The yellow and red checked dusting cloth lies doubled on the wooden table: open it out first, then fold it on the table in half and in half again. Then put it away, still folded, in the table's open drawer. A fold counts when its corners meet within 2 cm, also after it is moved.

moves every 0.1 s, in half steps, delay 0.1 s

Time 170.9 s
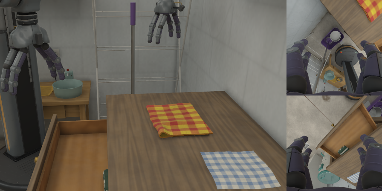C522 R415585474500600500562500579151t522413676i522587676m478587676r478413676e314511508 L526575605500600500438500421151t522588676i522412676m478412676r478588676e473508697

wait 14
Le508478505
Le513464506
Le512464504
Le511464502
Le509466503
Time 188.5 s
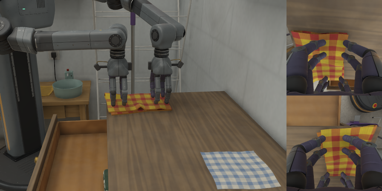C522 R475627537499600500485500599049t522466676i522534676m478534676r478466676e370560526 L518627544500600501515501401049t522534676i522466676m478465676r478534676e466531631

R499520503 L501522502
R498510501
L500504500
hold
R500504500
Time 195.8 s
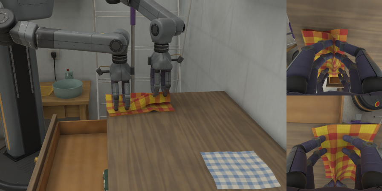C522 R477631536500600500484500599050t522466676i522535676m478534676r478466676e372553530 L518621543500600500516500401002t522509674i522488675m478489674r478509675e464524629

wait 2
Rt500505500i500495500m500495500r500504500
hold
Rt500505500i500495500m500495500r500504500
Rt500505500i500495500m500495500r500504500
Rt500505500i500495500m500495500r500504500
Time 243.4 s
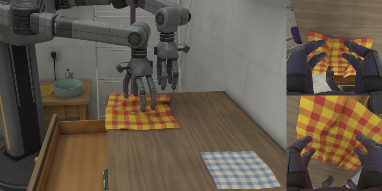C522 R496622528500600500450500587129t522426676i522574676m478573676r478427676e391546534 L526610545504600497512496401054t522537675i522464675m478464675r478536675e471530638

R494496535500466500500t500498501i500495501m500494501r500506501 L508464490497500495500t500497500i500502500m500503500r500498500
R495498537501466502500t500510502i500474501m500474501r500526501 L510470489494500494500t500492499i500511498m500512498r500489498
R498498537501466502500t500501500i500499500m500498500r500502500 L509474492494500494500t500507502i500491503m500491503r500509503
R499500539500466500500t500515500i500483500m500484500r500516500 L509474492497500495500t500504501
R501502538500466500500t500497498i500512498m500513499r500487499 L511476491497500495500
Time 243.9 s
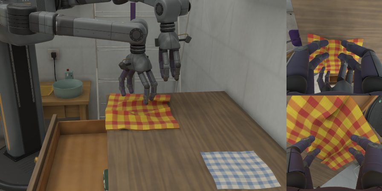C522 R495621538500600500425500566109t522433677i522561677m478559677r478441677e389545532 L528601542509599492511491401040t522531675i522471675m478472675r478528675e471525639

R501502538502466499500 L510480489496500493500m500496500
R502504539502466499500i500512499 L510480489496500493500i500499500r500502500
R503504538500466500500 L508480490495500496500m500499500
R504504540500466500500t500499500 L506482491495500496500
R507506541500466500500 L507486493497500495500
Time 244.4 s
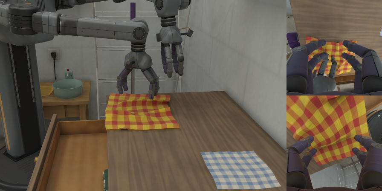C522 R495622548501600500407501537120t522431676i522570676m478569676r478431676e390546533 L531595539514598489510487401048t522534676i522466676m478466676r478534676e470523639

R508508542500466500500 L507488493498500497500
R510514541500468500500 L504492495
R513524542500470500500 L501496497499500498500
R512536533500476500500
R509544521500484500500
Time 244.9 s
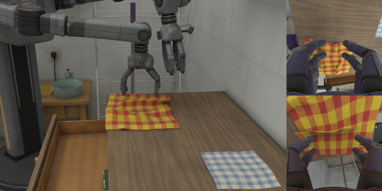C522 R498626560500600500400500507121t522430676i522570676m478569676r478431676e394548539 L532593537516598487510485402048t522534676i522466676m478466676r478534676e470522639

R504540509
R499530503
R500514500
Rr500499500
R500510500
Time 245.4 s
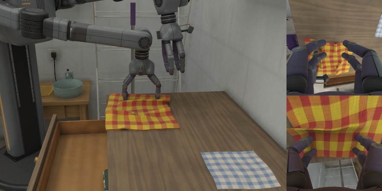C522 R499633562500600500400500503121t522430676i522570676m478570676r478431676e396551543 L532592537517598487510485402048t522534676i522466676m478466676r478534676e470522639

hold
R500510500500500500500
Rr500498500
R497510507500496500500
R493510519500490500500
R488510529500486500500m500501500
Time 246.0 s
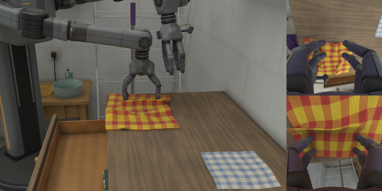C522 R499633562501600500400501501121t522430676i522570676m478569676r478430676e396551543 L532592538517598487510485402048t522534676i522466676m478466676r478534676e470522639

R487510535500484500500t499500501
R487510535500484500500m500501501r500501501
R488510534500486500500
R490510525500490500500t500501500m500501501r500502501
Ri500499500
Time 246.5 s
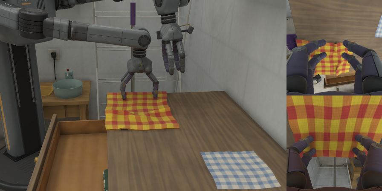C522 R496633570501600500401501487122t522429676i522570676m478570676r478429676e395551542 L532592537517598487510485402048t522534676i522466676m478466676r478534676e470522639

Rt500501500r500502500
Rt500501500
Rm500501500
R496500500500500500500r500503500
R494480494497500499500
R491460479494502499500
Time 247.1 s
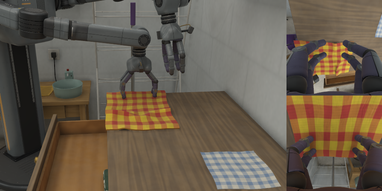C522 R496633571500600500401500485121t522430676i522570676m478570676r478429676e395551541 L532593537517598487510485402048t522534676i522466676m478466676r478534676e470522639

R488448463492502498500r500500501
R486452445490502499500r500499500
R486462426487502499500 L498500501
R486472412487502499500
R488478408487502499500
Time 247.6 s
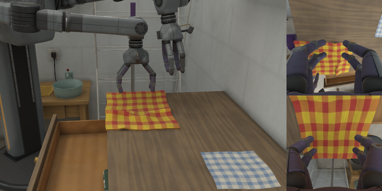C522 R493622559502600491401501486120t522430676i522570676m478570676r478431676e391544534 L532593537516598487510485402048t522534676i522466676m478466676r478534676e470522639

R491486406486502500500
R496492405486502500500
R501500406484502498500 L500500500
R509506406483500496500
R514512408484502498500
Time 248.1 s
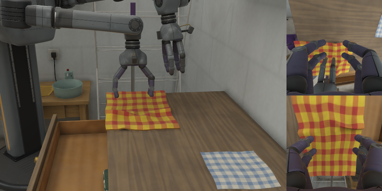C522 R491618532503598478401500488120t522430676i522570676m478570676r478430676e386540528 L532593538517598487510485402048t522534676i522466676m478466676r478534676e470522639

R517516408483502499500
R516520414483502496500
R517524423488502496500
R512532437491500497500
R507540455494500499500
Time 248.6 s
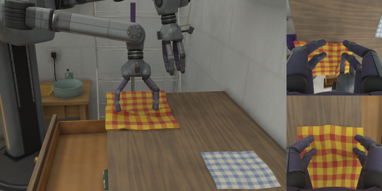C522 R495623507504594465401501490120t522430676i522570676m478570676r478430676e388542530 L532593538517598487510485402048t522534676i522466676m478466676r478534676e470522639

R504538473
R503534486
R501522494499500498500
R500510500m500499500
Rm500499500r500499500
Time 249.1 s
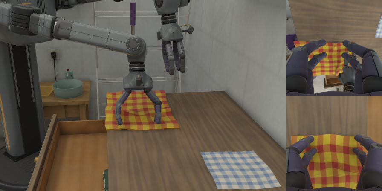C522 R496631500504593463401501490120t522430676i522570676m478571676r478431676e391546534 L532593538517598487510485402048t522534676i522466676m478466676r478534676e470522639

Rm500499500
Rm500499500
R501508494
R502508484499498498500m500498500
R503508475
R504508469498496501500
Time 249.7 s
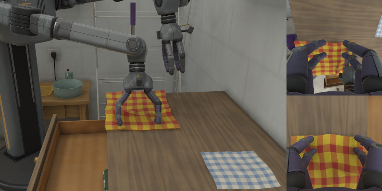C522 R497631499504593463401501490120t522430676i522570676m478571675r478430676e391547535 L532593538517598487510485402048t522534676i522466676m478466676r478534676e470522639

R505506471m500498501
R503506472498496501500m500498501
R502508477
Rm500498501
R500506496r500502501
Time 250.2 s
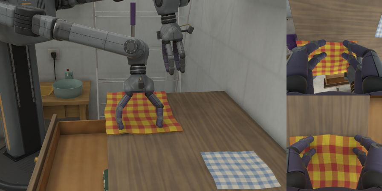C522 R498631492505593463401500486120t522430676i522570676m478570676r478429675e393548538 L532593538517598487510485402048t522534676i522466676m478466676r478534676e470522639

hold
Rr500503501
R498492501502504499500t500508500i500491500m500491500r500510501
R494468509509512496500t500511500i500488500m500488500r500513500
R489454519514520496500t500510500i500488500m500489500r500512500 L499502498
R481460526515528493500t500506500i500488500m500488500r500511500 L496506500501500502500
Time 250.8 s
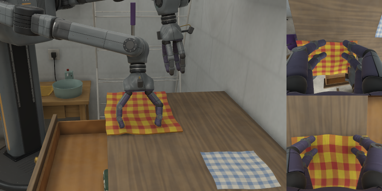C522 R497629492505594466400501490106t522437676i522563676m478563676r478436676e392547536 L532593537516598487510485402048t522534676i522466676m478466676r478534676e470522639

R477474534513532491500t500504500i500488500m500488500r500512500 L491512501
R475482535513534491500t500504500i500488500m500488500r500512500 L490518499502500503500
R473486536513534494500t500507500i500488500m500488500r500512500 L492522498503500505500
R471488536511534495500t500508500i500488500m500488500r500512500 L489524498
R472490537510534493500t500510500i500489500m500489500r500512500 L487524499502500503500
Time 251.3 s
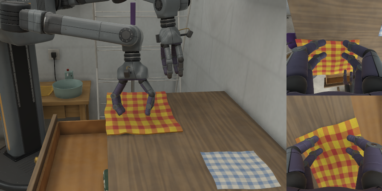C522 R492622500504597475402508517083t522445676i522547676m478547676r478452676e384542526 L530596537514598488510487401048t522534676i522466676m478466676r478534676e470524637

R473492536510536493500t500512500i500495500m500495500r500505500 L488524500505500504500
R474494533509536496500t500512500i500496500m500496500r500505500 L487526499505500504500
R476496532509534496500t500503499i500494499m500494499r500506499 L489526498502500503500
R477496534509534496500t500513497i500477494m500477494r500523494 L490526499502500503500
R478498533509536496500t500504499i500495499m500495499r500505499 L488524500503500505500
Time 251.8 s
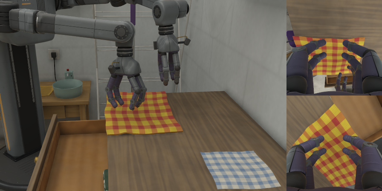C522 R484619511503599484415511552053t522462676i522534676m478535676r478465676e377542519 L527604537510599492511491401048t522534676i522466676m478466676r478534676e469528635

R479500530509536496500t500516497i500485496m500485496r500516496 L487524499503500505500
R482500528509534499500t500497501i500513503m500512503r500488503 L487524499502500503500
R485502529509534499500t500496502 L487526499502500503500
R487504528508536497500i500513503 L490524499504500502500
R487506528506536498500 L487526499505500504500
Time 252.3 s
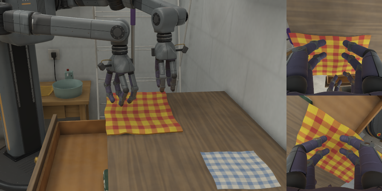C522 R479619520502600491438508578042t522468675i522529675m478529675r478471675e373543516 L523611537506600494511494401048t522534676i522466676m478466676r478534676e468532632

R487506525507536500500 L486526497503500505500
R487508525507536500500 L487526499502500503500
R489508524507536500500 L488528500502500503500
R490508525507534500500 L487528499503500505500
R492510524507534500500 L487526499503500505500
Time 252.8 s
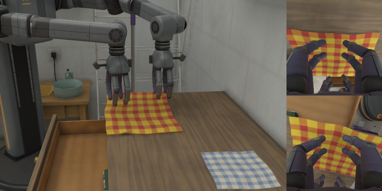C522 R475621527501600496466504594049t522466676i522534676m478534676r478466676e370545515 L520618536503600497511497401048t522534676i522466676m478466676r478534676e466537629

R493508519504528500500 L489520498504500502500
L496510500
hold
R500500500
hold
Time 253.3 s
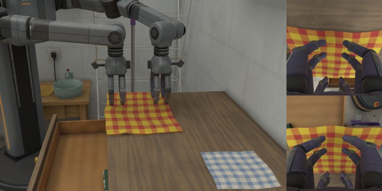C522 R474623531500600500488500599049t522466676i522534676m478534676r478466676e369547514 L518623536500600500511500401048t522534676i522466676m478466676r478534676e464540626

R501510502500502500500 L499508498
R502528503500506500500 L500526496
R502538503500506500500 L500540496
R501540502 L502540499
R501532502 L502532499
